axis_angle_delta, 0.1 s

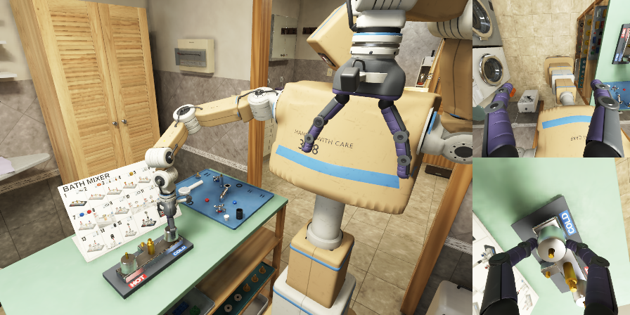R 324 -476 94, 0 0 -100, 50 87 0, 46, tips 0 -31 146, 0 31 147. L 386 120 595, 1 0 -100, 0 -100 0, 126, tips 0 75 146, 0 -74 147. Base. Camera 800 212 759, -72 -57 -40, -62 78 1

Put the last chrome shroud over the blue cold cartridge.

right position: 0.0 0.1 -0.6; gripper: 3.1; thumb: 0.0 1.4 -0.3; index: 0.0 -2.1 -0.5
left position: 0.0 0.0 0.0; rotation: -0.29 -0.96 0.04 0.1
base: 0.0 0.0 0.0
